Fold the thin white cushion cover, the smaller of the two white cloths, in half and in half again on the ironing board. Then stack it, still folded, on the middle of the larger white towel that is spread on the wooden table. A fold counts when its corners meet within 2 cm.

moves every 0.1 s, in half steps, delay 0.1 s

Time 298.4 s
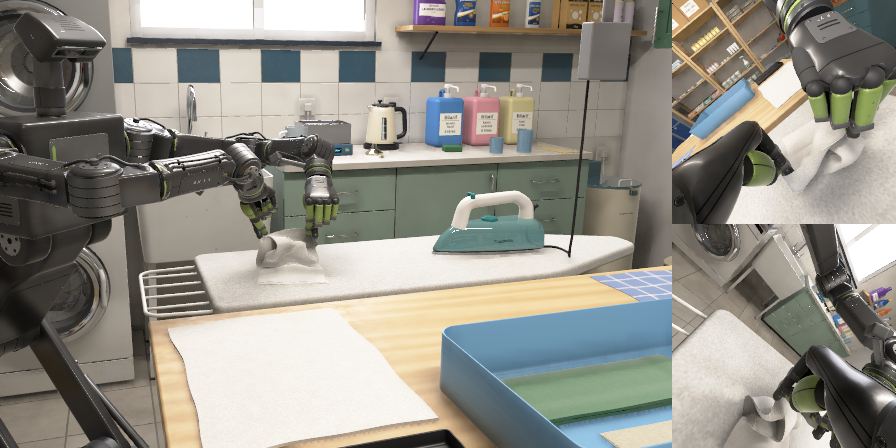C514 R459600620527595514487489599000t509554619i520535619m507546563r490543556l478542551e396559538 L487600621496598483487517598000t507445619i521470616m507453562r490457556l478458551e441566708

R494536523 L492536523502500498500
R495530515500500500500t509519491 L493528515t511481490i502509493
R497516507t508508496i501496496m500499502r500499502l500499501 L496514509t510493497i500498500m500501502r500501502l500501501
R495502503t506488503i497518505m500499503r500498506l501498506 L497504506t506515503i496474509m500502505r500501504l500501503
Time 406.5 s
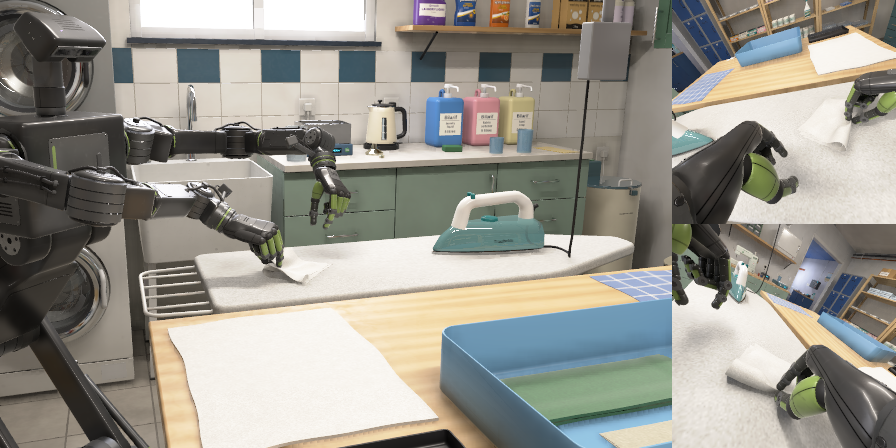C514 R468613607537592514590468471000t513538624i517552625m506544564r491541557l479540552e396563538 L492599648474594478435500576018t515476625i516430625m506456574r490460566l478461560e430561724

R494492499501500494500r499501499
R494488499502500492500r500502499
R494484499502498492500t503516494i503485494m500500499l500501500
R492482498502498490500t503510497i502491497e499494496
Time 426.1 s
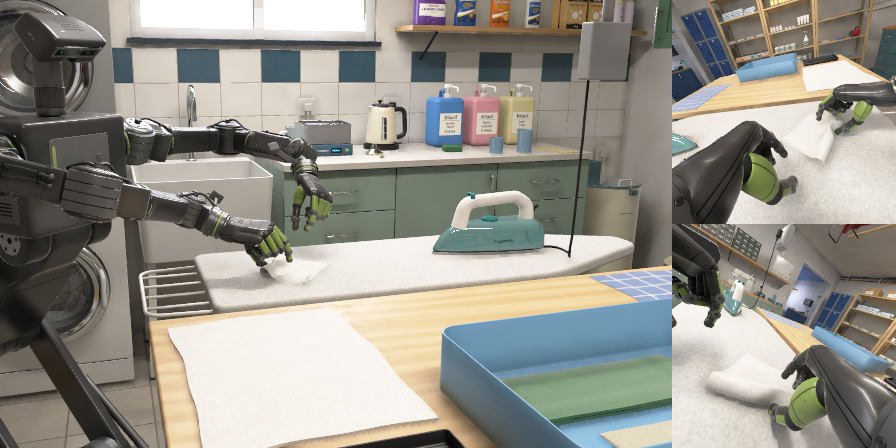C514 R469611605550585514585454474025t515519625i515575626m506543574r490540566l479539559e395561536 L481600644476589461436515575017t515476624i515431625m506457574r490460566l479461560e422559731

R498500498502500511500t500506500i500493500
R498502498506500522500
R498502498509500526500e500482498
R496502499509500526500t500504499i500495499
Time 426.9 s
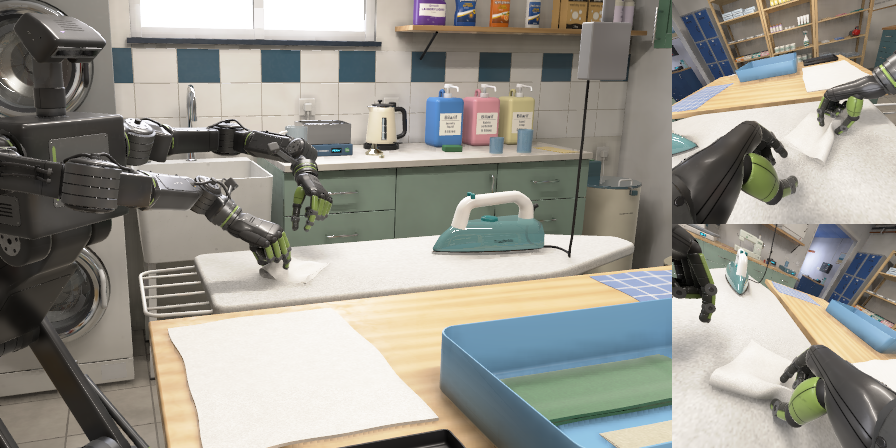C514 R468613605525594522594482471015t515526624i515568626m506543574r490540566l479539559e395557535 L481600644476589461436515575017t515476624i515431625m506457574r490460566l479461560e422559731

R498500498504500511500 Le500498500
hold
R498498500502500502500
hold
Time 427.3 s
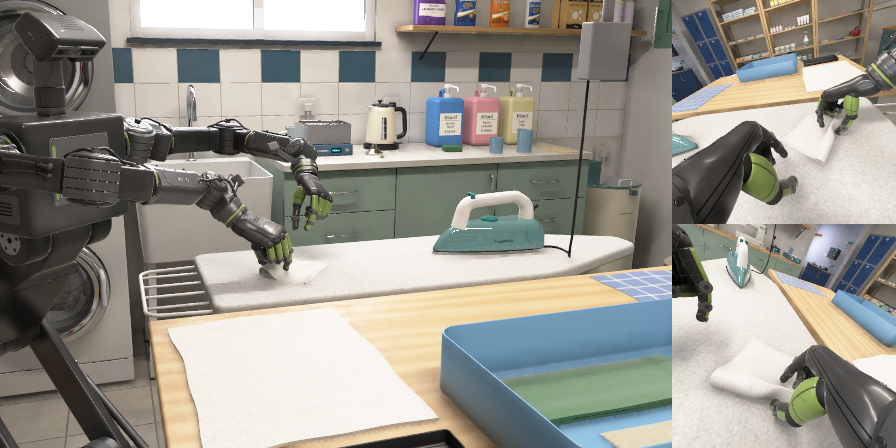C514 R468614605518595524595489471016t515525625i515568625m506543574r490540566l479539559e395555536 L481600644476589461436515575017t515476624i515431625m506457574r490460566l479461560e422559731

hold
hold
R498498498501500504500
R498498498501500506500t500506500i500495500
R500498498501500504500
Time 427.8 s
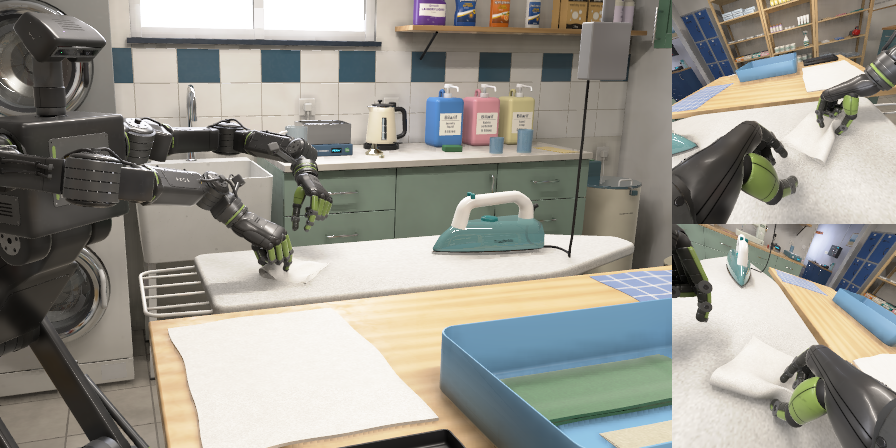C514 R468614605516596524595491470016t515525625i515568625m506543574r490540566l479539559e395555536 L481600644476589461436515575017t515476624i515431625m506457574r490460566l479461560e422559731

R502498498t500506500i500495500
R505498497498500498500t500505500i500494500
R503498496499500496500t500505500
R503498496499500496500t500505500i501494500
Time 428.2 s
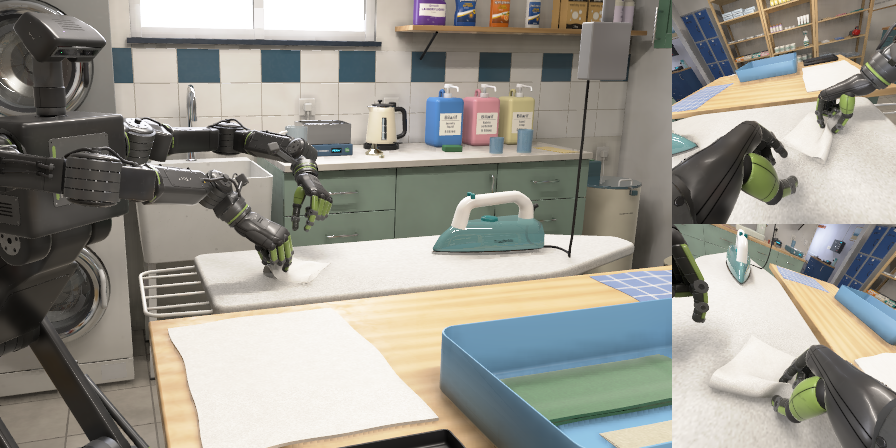C514 R469614604515596524595493471007t515532625i515562626m506543574r490540566l479539559e395555537 L481600644476589461436515575017t515476624i515431625m506457574r490460566l479461560e422559731

R503498496499500496500t500506500i501494500
R502498498499500494500t500506500i501494500
R502496498498500491500t500507499i501493499
R502496498498500491500t500508499i501493499
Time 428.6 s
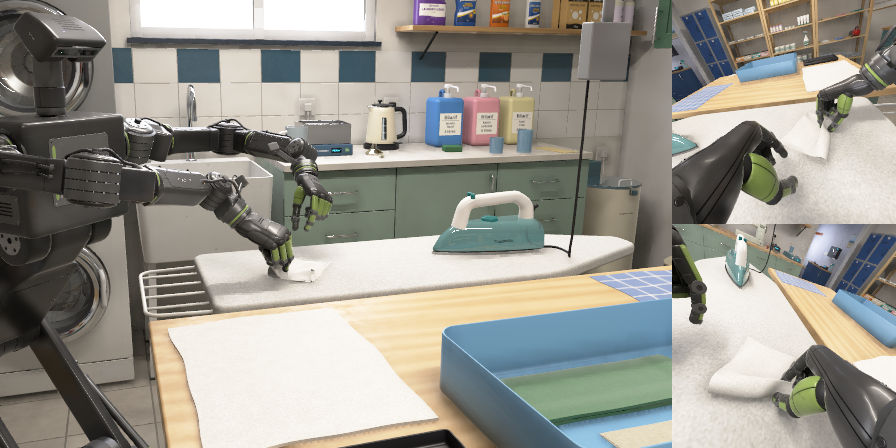C514 R471614604518595524595489471000t515536625i516556626m506543574r490540566l479539559e395555537 L481600644476589461436515575017t515476624i515431625m506457574r490460566l479461560e422559731

R500498498499500494500t500509499i501493498
R500498498499500496500t501506499
Rt501508497i501493498
R498496498t502518493i503483494m500500498r500500498l500501498
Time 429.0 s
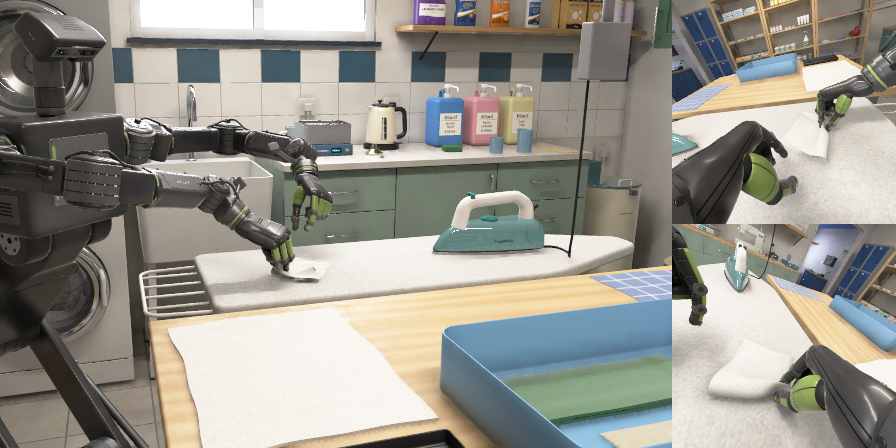C514 R471614604523595522594484471000t514538626i516554626m506543574r490540566l479539559e395556536 L481600644476589461436515575017t515476624i515431625m506457574r490460566l479461560e422559731

Rt503527488i504474488m500500497r500500497l501500497
Rt504530487i505472486m500500497
Ri503472486m500500497r500500497l501501498
Rm500500497r500500497l501500498
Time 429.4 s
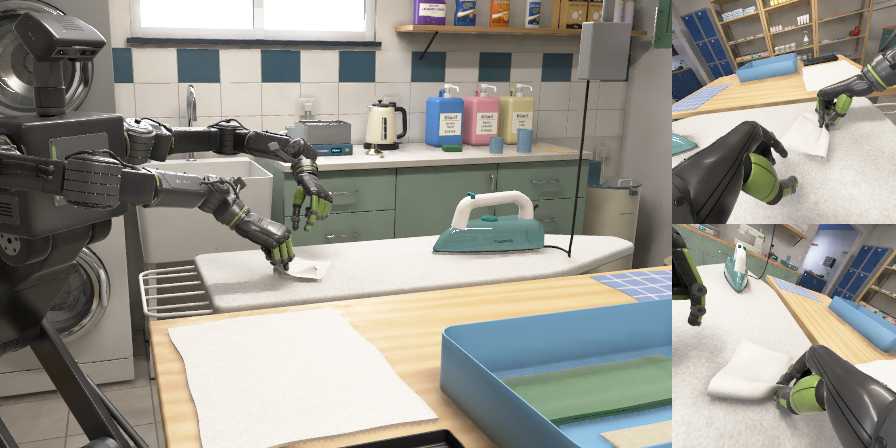C514 R472613603523595522594484471000t514539625i517553626m506543571r490540563l479539557e395556536 L481600644476589461436515575017t515476624i515431625m506457574r490460566l479461560e422559731

Rm500500497l500500498
Rm500500497r500500497l500500498
R498494500m500500497l500500498
R498486500m500500497r500501497l500501498
R498478500m500500497l500501498
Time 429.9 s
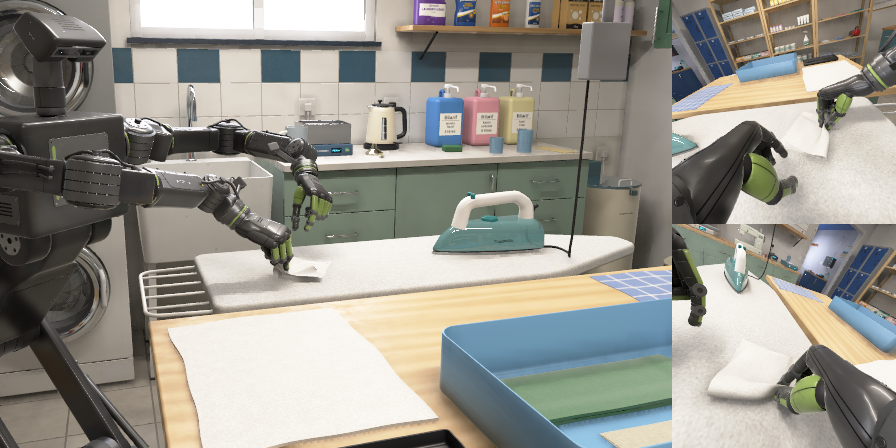C514 R472613604523595522594484471000t514539625i517553626m506543567r490540560l479540554e395556536 L481600644476589461436515575017t515476624i515431625m506457574r490460566l479461560e422559731

R498476500r500501498
R500474498m500501498l500501499
R502472498r499501499l500501499
R504470499498500500500m500501499r499501499
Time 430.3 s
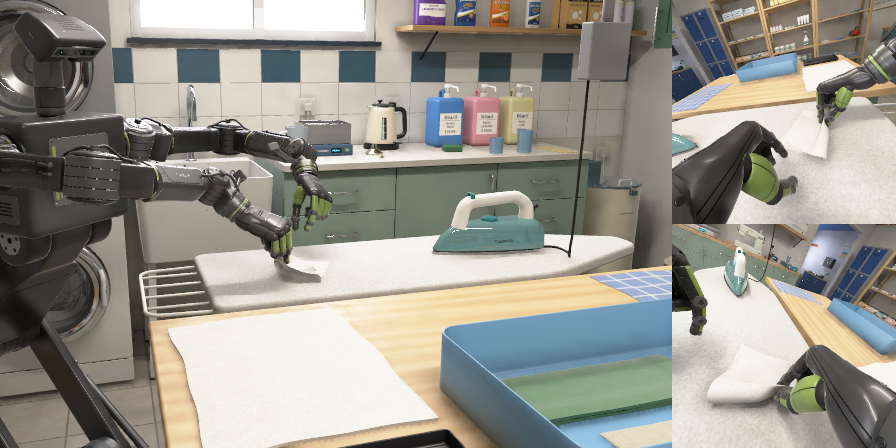C514 R472609604523595522594484471000t514539625i517553626m506544564r491541557l479541552e395553536 L481600644476589461436515575017t515476624i515431625m506457574r490460566l479461560e422559731

R504470499
R506468499r500501499
R507468497498500502500e504478511
R507474497r500501499e504480511
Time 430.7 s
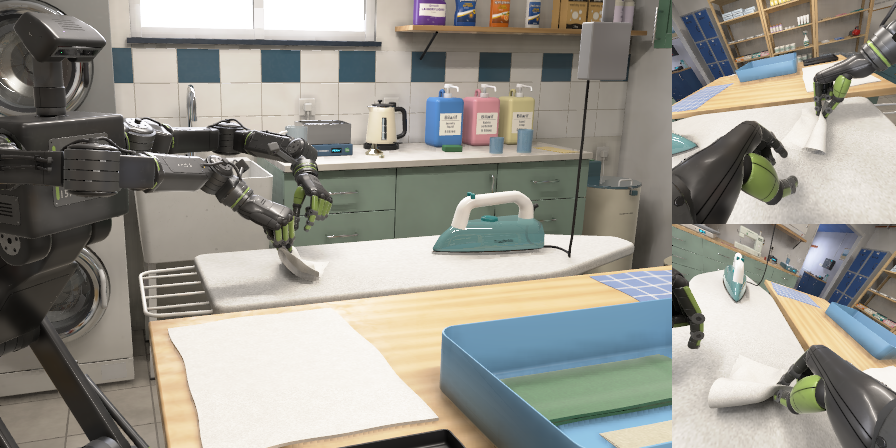C514 R474603603523595521594484471000t514539625i517553626m506545563r490542556l478542551e395550537 L481600644476589461436515575017t515476624i515431625m506457574r490460566l479461560e422559731

R502486500e502488509
Re501496504
R496498499
hold
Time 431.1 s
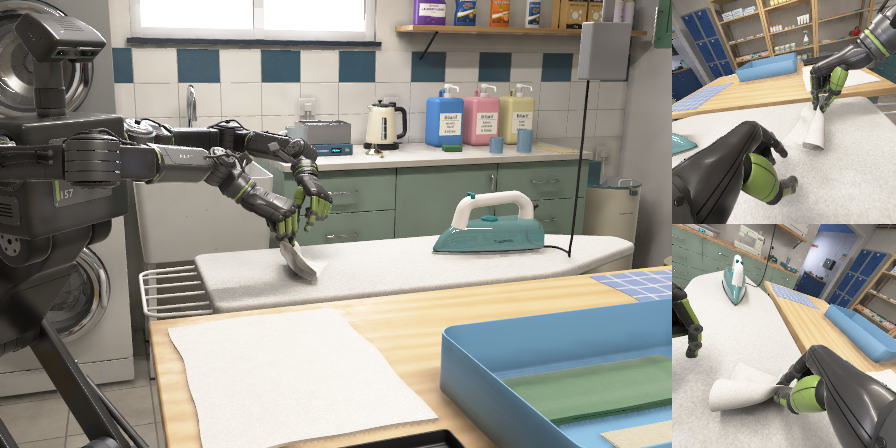C514 R475600603522595520595484471000t514539625i517553626m506545563r490543556l478542551e396547538 L481600644476589461436515575017t515476624i515431625m506457574r490460566l479461560e422559731

hold
hold
R504484499
R510468500
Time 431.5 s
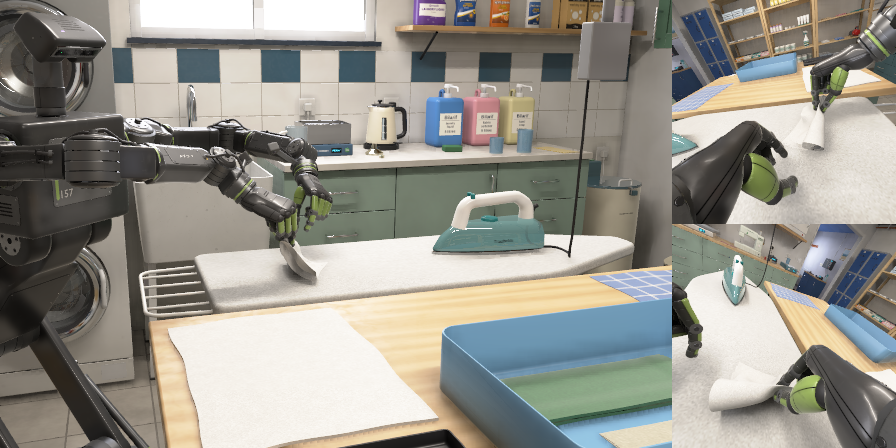C514 R475599603522595520595484471000t514539625i517553626m506545563r490543556l478542551e396547538 L481600644476589461436515575017t515476624i515431625m506457574r490460566l479461560e422559731

R512462500
R512462500
R513464498500502498500
R511464498
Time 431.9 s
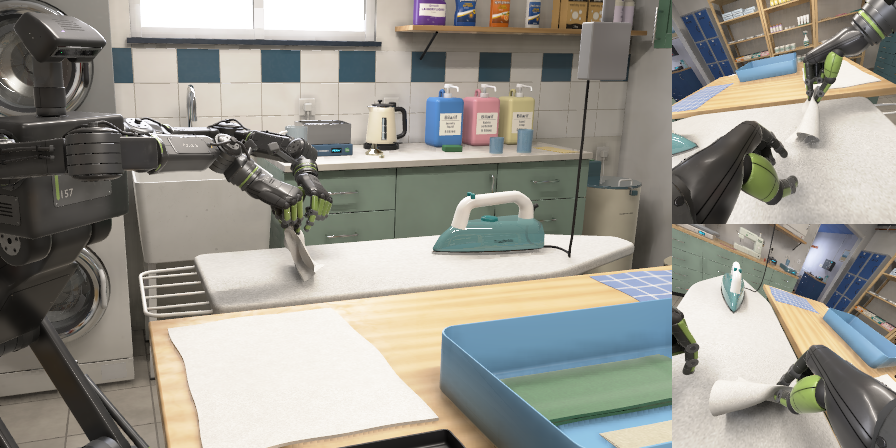C514 R478592603522595520594484471000t514539625i517553626m506545563r490543556l478542551e396544539 L481600644476589461436515575017t515476624i515431625m506457574r490460566l479461560e422559731

R510462500500504498500
R508462500
R507462497498506498500
R507462495498506498500e506500513
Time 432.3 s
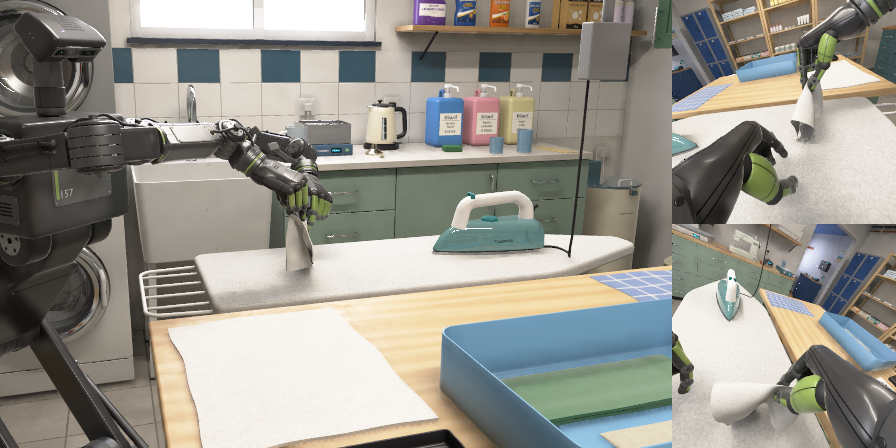C514 R481584603524595520593483469000t514539625i517553626m506545563r490543556l478542551e396541541 L481600644476589461436515575017t515476624i515431625m506457574r490460566l479461560e422559731

R507462495500506498500
R507468497500506500500
R504476499
hold
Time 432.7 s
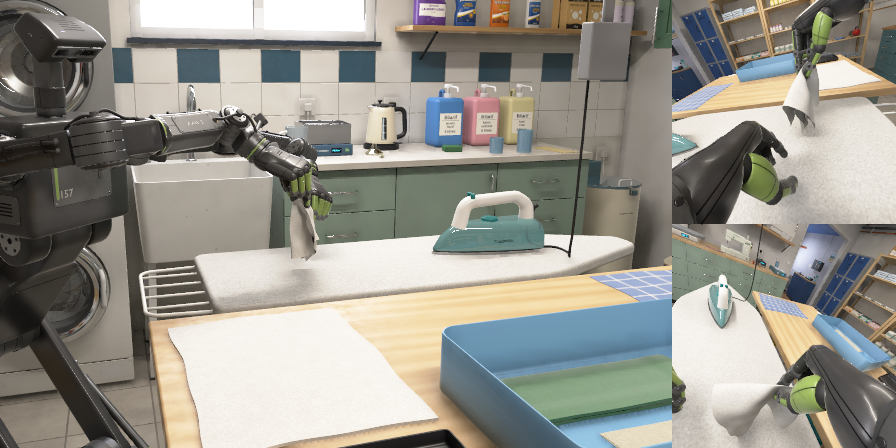C514 R483577603525595518592482465000t514539625i517553626m506545563r490543556l478542551e397540543 L481600644476589461436515575017t515476624i515431625m506457574r490460566l479461560e422559731

R496498497500500498500
hold
hold
hold
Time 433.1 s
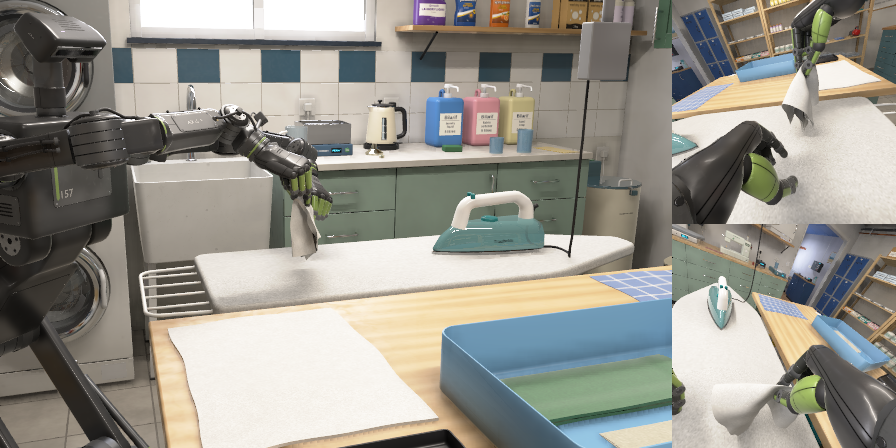C514 R483577603526595518592482465000t514539625i517553626m506545563r490543556l478542551e397539544 L481600644476589461436515575017t515476624i515431625m506457574r490460566l479461560e422559731

hold
hold
hold
hold
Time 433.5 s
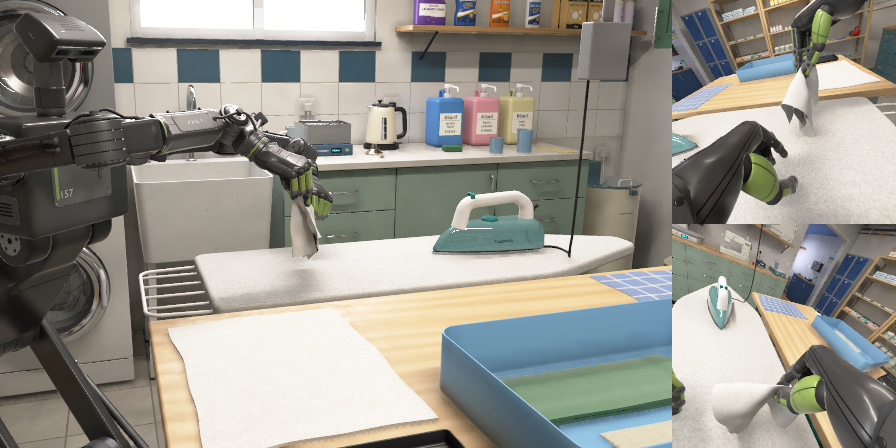C514 R483577603526595518592482465000t514539625i517553626m506545563r490543556l478542551e397539544 L481600644476589461436515575017t515476624i515431625m506457574r490460566l479461560e422559731

hold
hold
hold
hold
R496494487500502498500
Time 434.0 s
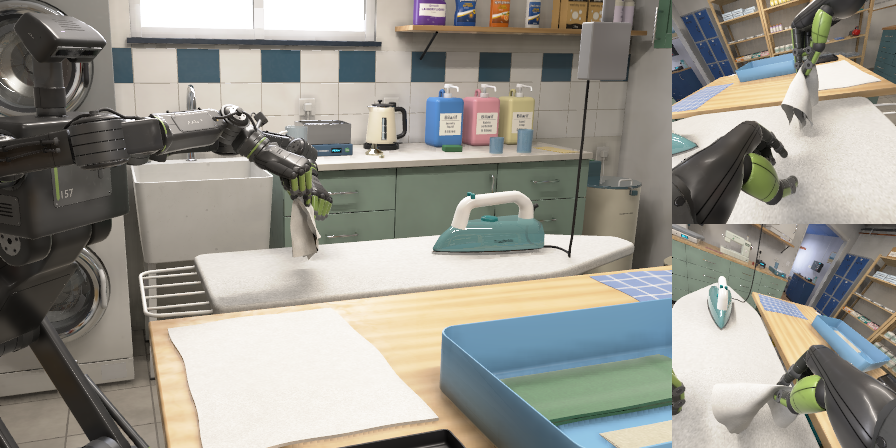C514 R483577603526595518592482465000t514539625i517553626m506545563r490543556l478542551e397539544 L481600644476589461436515575017t515476624i515431625m506457574r490460566l479461560e422559731

R497492475500504498500
R497488461499506496500
R499486451499508494500
R500484439500512492500
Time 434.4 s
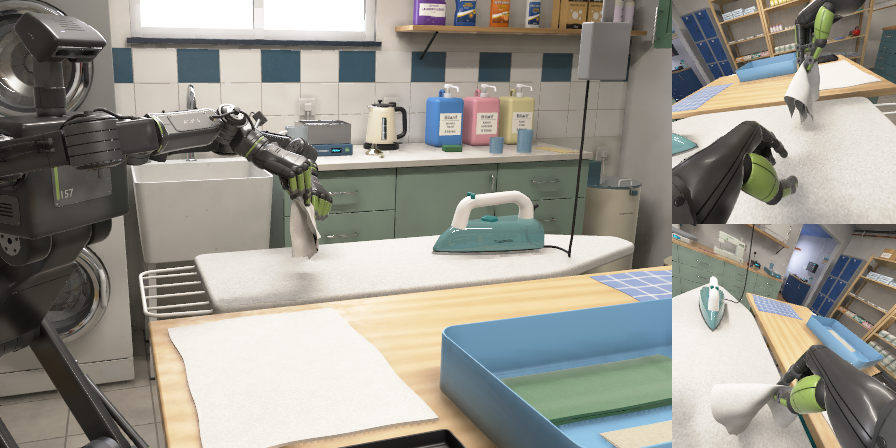C514 R483576596529594517590479462000t514539625i517553626m506545563r490543556l478542551e396539540 L481600644476589461436515575017t515476624i515431625m506457574r490460566l479461560e422559731

R499484431498512491500
R498484424498512489500e479494461
R497484418498514489500e475496459
R498484414498514489500e475498461
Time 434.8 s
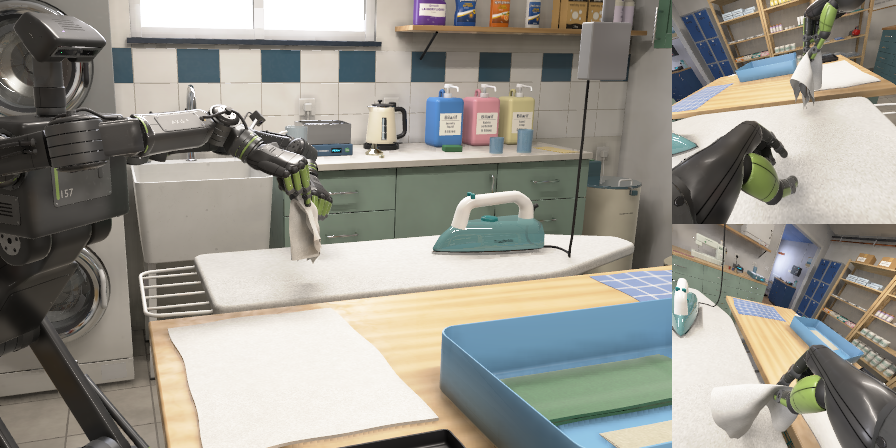C514 R484572581537592512584473454000t514539625i517553626m506545563r490543556l478542551e391539532 L481600644476589461436515575017t515476624i515431625m506457574r490460566l479461560e422559731

R499486412498514489500e475500463
R499484408498514489500e471504460
R498486406498514489500e473508462
R498490402496514489500e470506464
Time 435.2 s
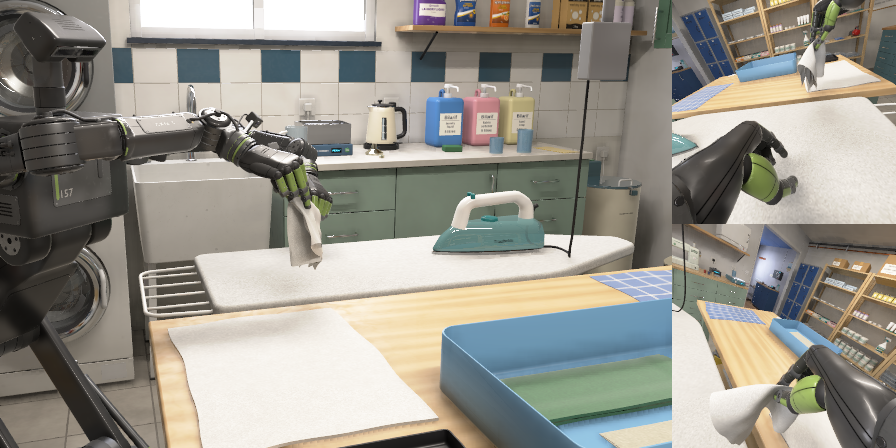C514 R485569561545589507577466446000t514539625i517553626m506545563r490543556l478542551e385539523 L481600644476589461436515575017t515476624i515431625m506457574r490460566l479461560e422559731

R497494400496514491500e470506466
R498494396494514491500e472508468
R498494394494514489500e473510470
R498498392494516489500e473514472
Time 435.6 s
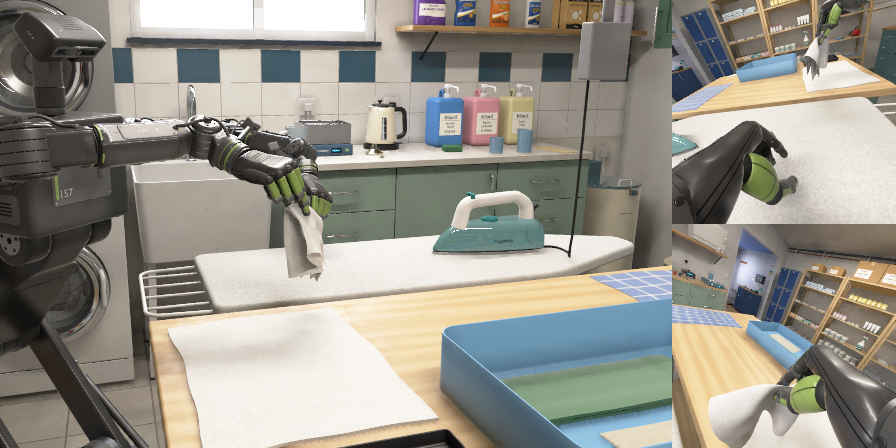C514 R485568539551586499568458440000t514539625i517553626m506545563r490543556l478542551e378540515 L481600644476589461436515575017t515476624i515431625m506457574r490460566l479461560e422559731

R498498394496514489500e474516475
R498500394496514489500e476518477
R496500395494514489500e481512482
R498502396494516489500
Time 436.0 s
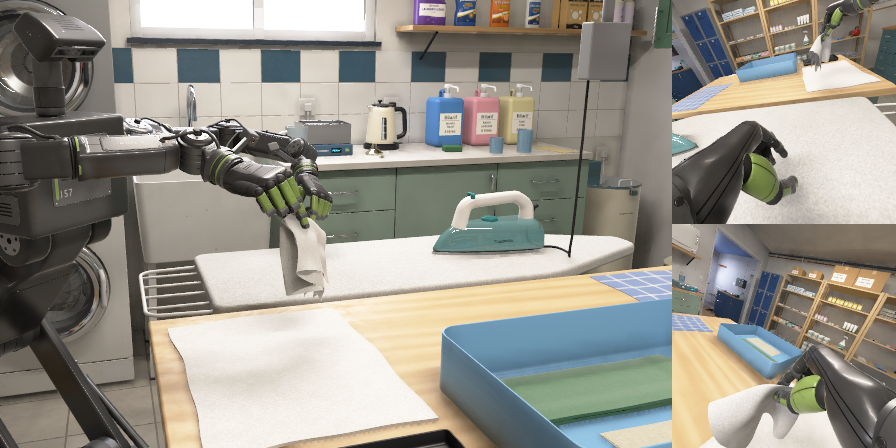C514 R486568516557581490558451434000t514539625i517553626m506545563r490543556l478542551e372543509 L481600644476589461436515575017t515476624i515431625m506457574r490460566l479461560e422559731

R499502400496514489500
R498504404496514491500
R498504404493514493500
R501506411493512493500e504514501
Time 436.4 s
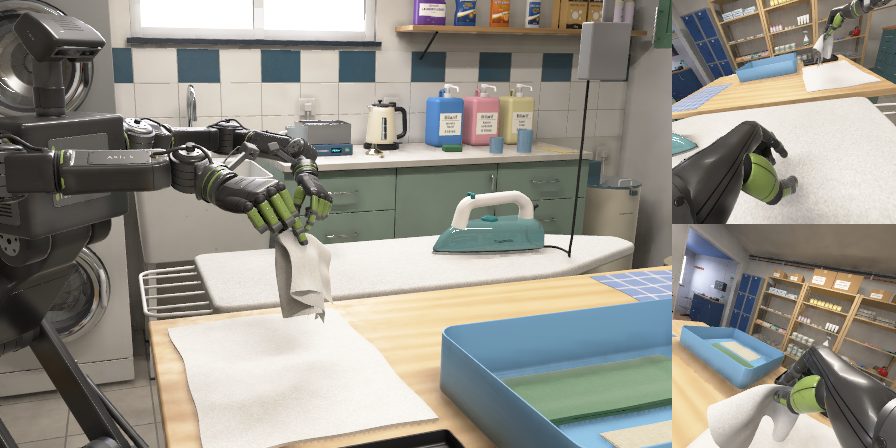C514 R487569494561577481547445431000t514539625i517553626m506545563r490543556l478542551e369547506 L481600644476589461436515575017t515476624i515431625m506457574r490460566l479461560e422559731

R500506414493510493500e506508503
R501506419493510495500
R501506421495512495500
R502506427495512495500
